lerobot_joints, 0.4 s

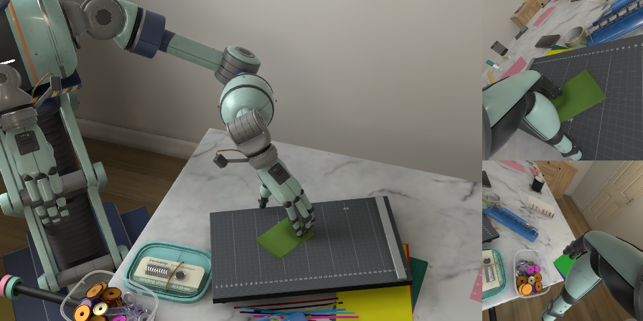R joints 109 20 -87 107 -108 92 -93, 514 10 1047, 0 0 -100, 100 0 0, 96, tips 15 -12 123, 21 106 124, 4 106 125, -13 107 122. L joints 30 56 -23 102 37 -82 43, 562 437 815, -6 2 -100, -93 -38 5, 96, tips 15 9 124, 21 -103 125, 4 -104 125, -12 -104 122. Torso joints 320. Camera 1459 49 1891, -69 24 -68, 39 92 -8
{"right_j1.pos": 108.5, "right_j2.pos": 19.9, "right_j3.pos": -86.9, "right_j4.pos": 107.3, "right_j5.pos": -108.3, "right_j6.pos": 92.1, "right_j7.pos": -93.4, "right_grip.pos": 100, "right_thumb_x.pos": 14.9, "right_thumb_y.pos": -12.0, "right_thumb_z.pos": 123.1, "right_index_x.pos": 21.1, "right_index_y.pos": 105.6, "right_index_z.pos": 124.2, "right_middle_x.pos": 3.9, "right_middle_y.pos": 106.3, "right_middle_z.pos": 125.3, "right_ring_x.pos": -12.6, "right_ring_y.pos": 106.7, "right_ring_z.pos": 121.6, "left_j1.pos": 30.0, "left_j2.pos": 55.8, "left_j3.pos": -23.0, "left_j4.pos": 102.0, "left_j5.pos": 37.2, "left_j6.pos": -82.0, "left_j7.pos": 43.4, "left_grip.pos": 100, "left_thumb_x.pos": 14.9, "left_thumb_y.pos": 9.2, "left_thumb_z.pos": 123.8, "left_index_x.pos": 21.0, "left_index_y.pos": -103.2, "left_index_z.pos": 125.1, "left_middle_x.pos": 4.4, "left_middle_y.pos": -104.3, "left_middle_z.pos": 125.1, "left_ring_x.pos": -12.1, "left_ring_y.pos": -103.8, "left_ring_z.pos": 121.9, "t1.pos": 320.0}

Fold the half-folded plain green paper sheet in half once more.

{"right_j1.pos": 108.4, "right_j2.pos": 19.8, "right_j3.pos": -86.9, "right_j4.pos": 107.3, "right_j5.pos": -108.4, "right_j6.pos": 92.0, "right_j7.pos": -93.4, "right_grip.pos": 100, "right_thumb_x.pos": 14.9, "right_thumb_y.pos": -12.0, "right_thumb_z.pos": 123.1, "right_index_x.pos": 21.1, "right_index_y.pos": 105.6, "right_index_z.pos": 124.2, "right_middle_x.pos": 3.9, "right_middle_y.pos": 106.3, "right_middle_z.pos": 125.3, "right_ring_x.pos": -12.6, "right_ring_y.pos": 106.7, "right_ring_z.pos": 121.6, "left_j1.pos": 32.9, "left_j2.pos": 51.3, "left_j3.pos": -25.7, "left_j4.pos": 102.6, "left_j5.pos": 28.3, "left_j6.pos": -94.4, "left_j7.pos": 59.9, "left_grip.pos": 100, "left_thumb_x.pos": 14.8, "left_thumb_y.pos": 9.5, "left_thumb_z.pos": 124.3, "left_index_x.pos": 20.9, "left_index_y.pos": -103.9, "left_index_z.pos": 125.1, "left_middle_x.pos": 3.4, "left_middle_y.pos": -101.4, "left_middle_z.pos": 125.9, "left_ring_x.pos": -12.1, "left_ring_y.pos": -103.7, "left_ring_z.pos": 122.0, "t1.pos": 320.8}
